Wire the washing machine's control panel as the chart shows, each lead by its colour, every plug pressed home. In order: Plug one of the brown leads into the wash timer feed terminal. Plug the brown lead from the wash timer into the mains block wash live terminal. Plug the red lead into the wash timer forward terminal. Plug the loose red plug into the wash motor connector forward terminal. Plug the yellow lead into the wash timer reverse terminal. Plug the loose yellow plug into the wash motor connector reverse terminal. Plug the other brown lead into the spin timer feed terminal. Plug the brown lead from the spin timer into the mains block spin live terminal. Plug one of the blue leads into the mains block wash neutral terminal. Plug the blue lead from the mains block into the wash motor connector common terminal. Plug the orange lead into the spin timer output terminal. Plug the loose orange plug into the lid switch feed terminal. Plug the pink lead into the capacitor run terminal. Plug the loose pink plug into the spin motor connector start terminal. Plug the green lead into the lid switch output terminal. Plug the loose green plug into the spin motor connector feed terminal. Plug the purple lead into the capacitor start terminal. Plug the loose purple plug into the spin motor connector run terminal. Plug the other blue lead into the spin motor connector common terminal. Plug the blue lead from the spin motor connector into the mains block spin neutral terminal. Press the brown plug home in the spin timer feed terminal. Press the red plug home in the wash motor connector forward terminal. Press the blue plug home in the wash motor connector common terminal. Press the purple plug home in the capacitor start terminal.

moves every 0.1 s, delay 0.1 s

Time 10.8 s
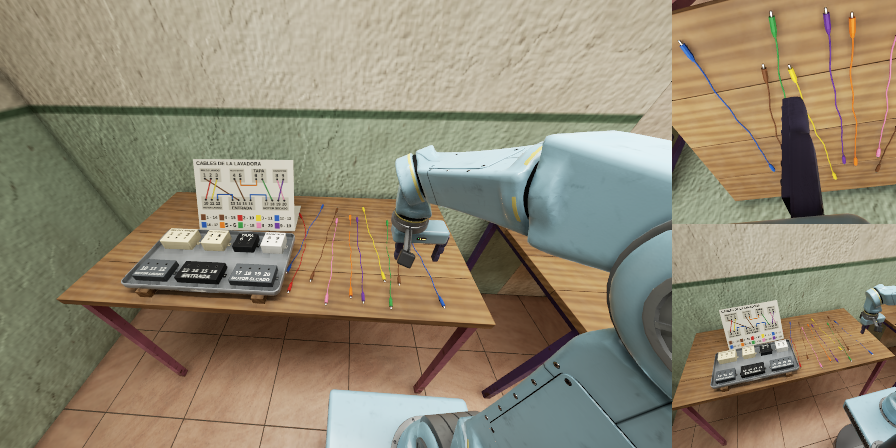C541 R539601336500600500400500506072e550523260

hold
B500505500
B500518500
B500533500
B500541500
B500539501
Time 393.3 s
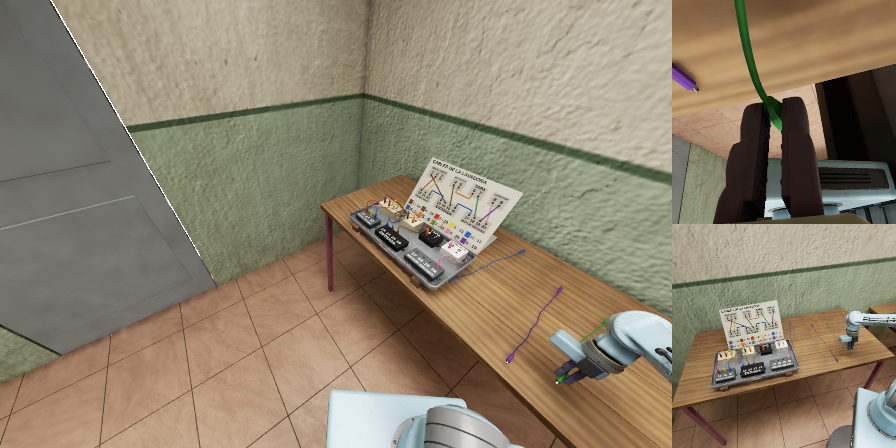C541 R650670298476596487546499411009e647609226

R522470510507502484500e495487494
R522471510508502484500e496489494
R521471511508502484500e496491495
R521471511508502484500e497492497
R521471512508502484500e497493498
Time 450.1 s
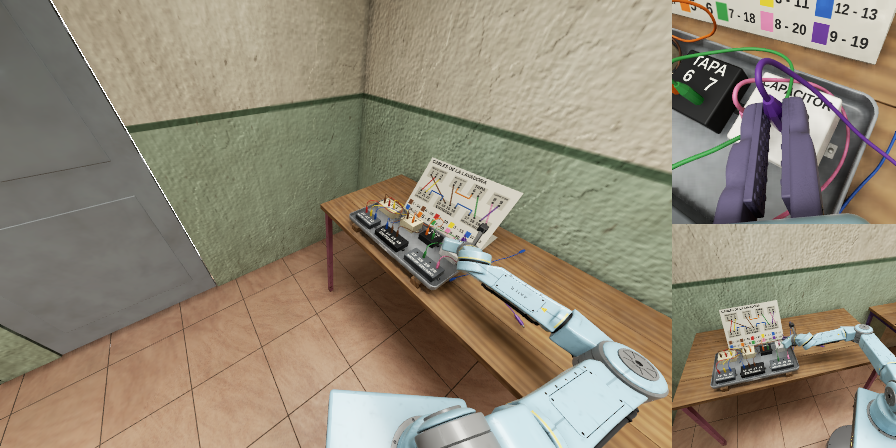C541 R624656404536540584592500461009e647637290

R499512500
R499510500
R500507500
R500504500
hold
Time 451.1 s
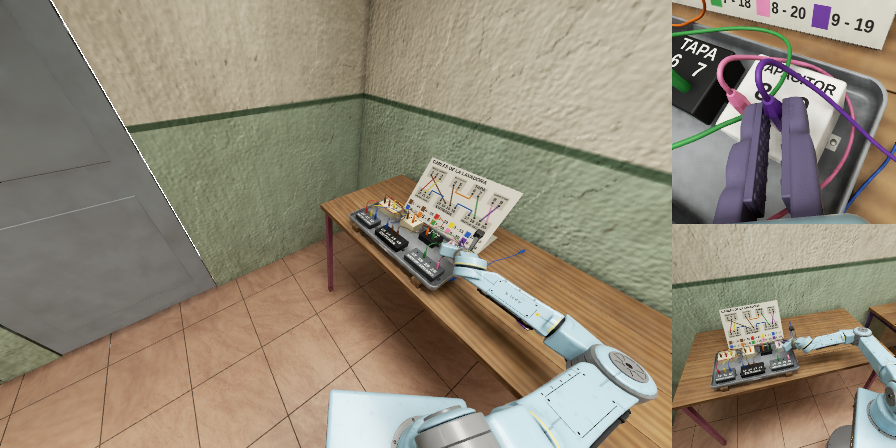C541 R624662404536541584592500461009e646642290

hold
R500502500
R501504500
R501505500
R500505500
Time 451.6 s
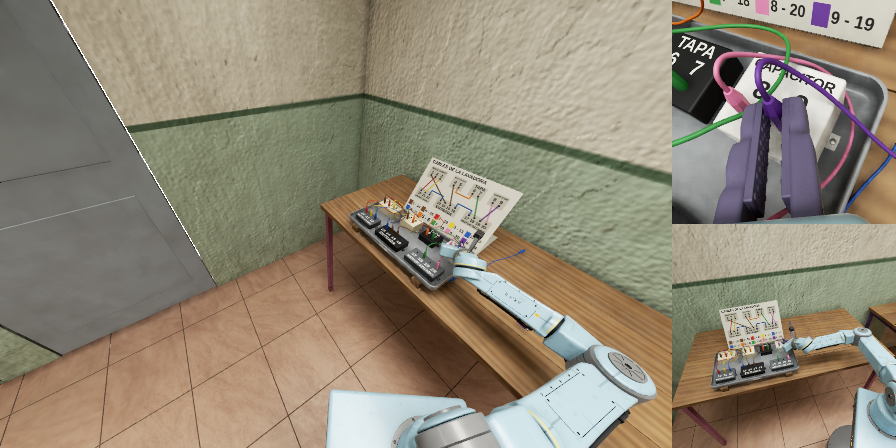C541 R624663404536541584592500461009e646642290

R500505500
R500505500
R500504500
hold
hold
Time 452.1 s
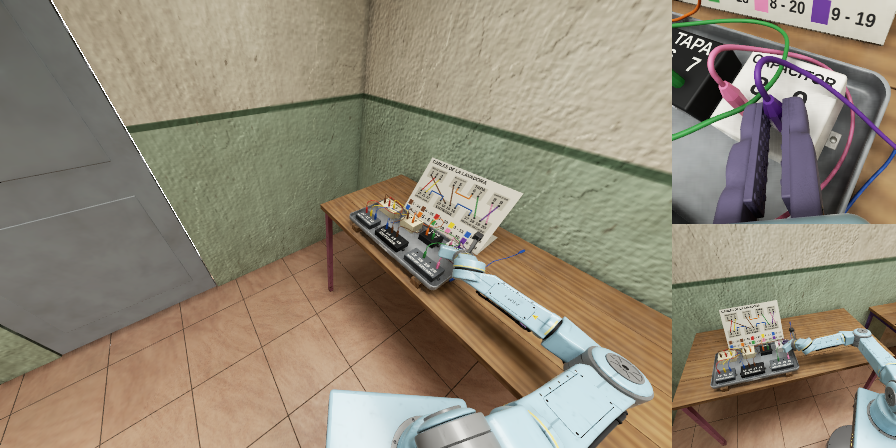C541 R624664404536540584592500461009e646644290

R500505501
R500507501
R500508501
R500509500
R500509500
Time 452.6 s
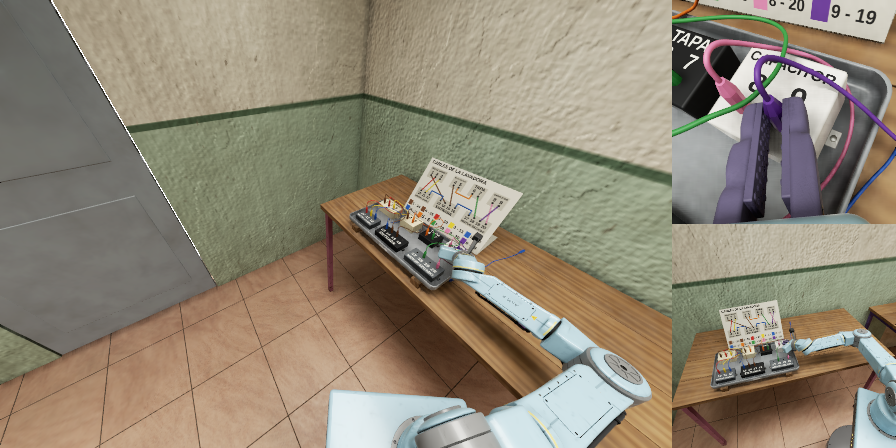C541 R624666404536540584592500461009e646645290

R500509500
hold
hold
R500506500
R500504501
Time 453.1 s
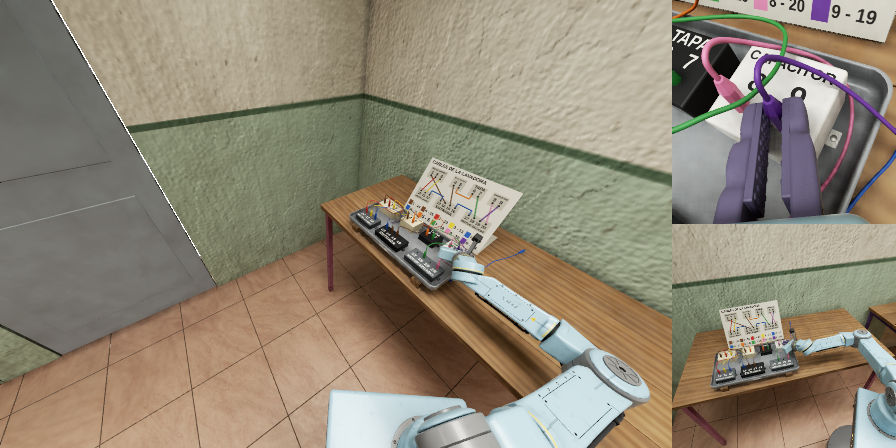C541 R624666404536539585592500461009e646646290

R500501501
R500498501e499498502
hold
R500497500
hold
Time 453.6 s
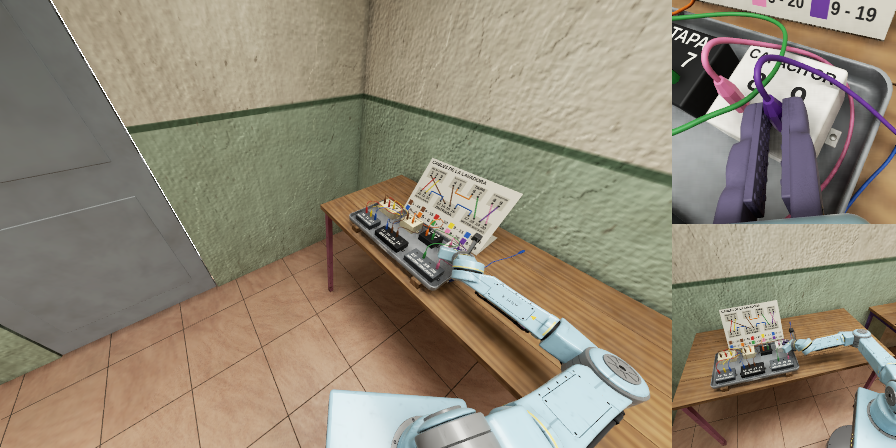C541 R624666404536541584592500461009e646645290

hold
R500498500501500500514
R500500500501500500506
R500501499
R501502499
R500500496
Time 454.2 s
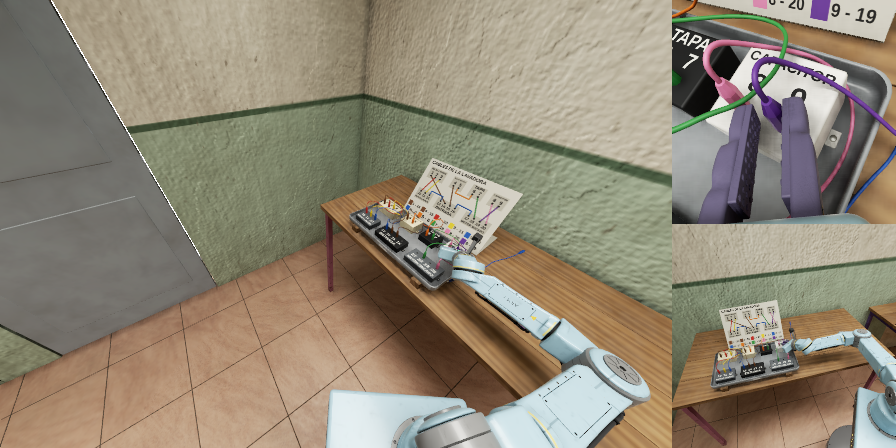C541 R624666404536541584592500461015e646645290

R498498492
R496494488
R494490485
R493485481
R492482480
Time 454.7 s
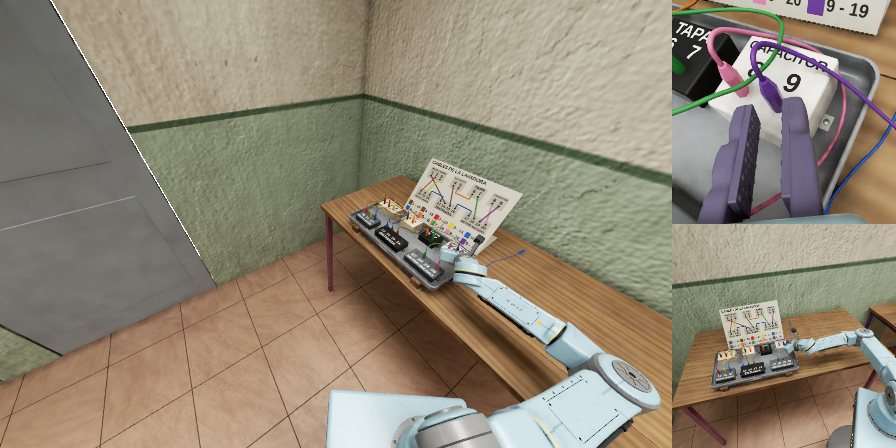C541 R622664399535541584592500461015e647644286

R494488488
hold
R500500500
hold
R500500499499500500505
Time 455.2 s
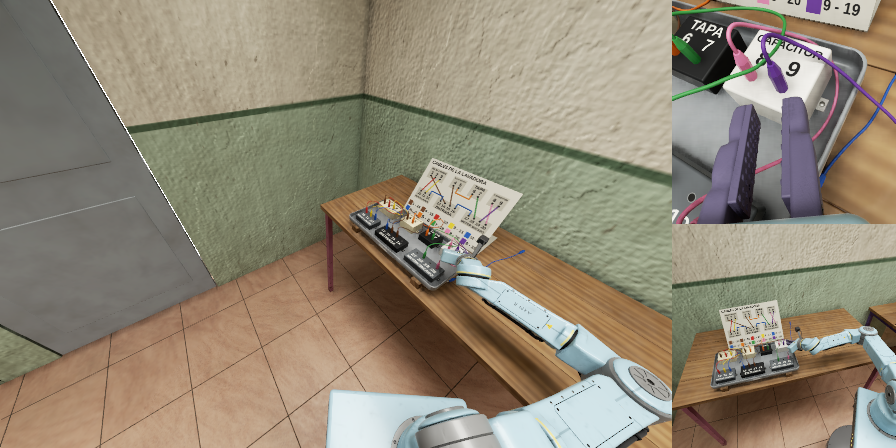C541 R620659393535541584592500461015e649641283

R501498497497498501500
R502496493494496502500e504483492
R504492488489494504500e506470487
R506490485486492504500e507455483
R508489483485491505500e505449481
